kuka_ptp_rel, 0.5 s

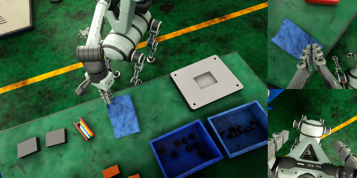R joints 146 17 -92 96 -36 98 -99, 332 28 1087, 0 0 -100, 0 -100 0, 116. L joints 119 -4 124 37 50 88 -28, 735 348 954, 14 4 -99, -4 -100 -5, 2. Torso joints 228. Camera 897 611 1544, -37 -28 -89, -44 89 -9

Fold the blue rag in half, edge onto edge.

L: PTP_REL {A1 -2.88, A2 -5.63, A3 -2.31, A4 4.70, A5 -3.76, A6 -1.04, A7 -3.07}
L: GRIP(5.7)
